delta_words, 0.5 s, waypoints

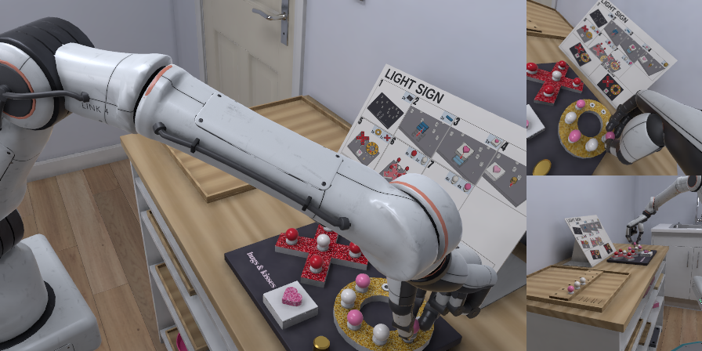R 214 562 490, 0 100 0, 70 1 71, 11, tips 21 50 176, 34 84 177, 9 81 178, -14 61 79, -31 60 72. Base. Camera 639, 0 54 84, 100 0 0

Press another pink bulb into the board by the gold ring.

R away 2 close 11t500519493i498490497m499490495r499500500l501500500 B500500500
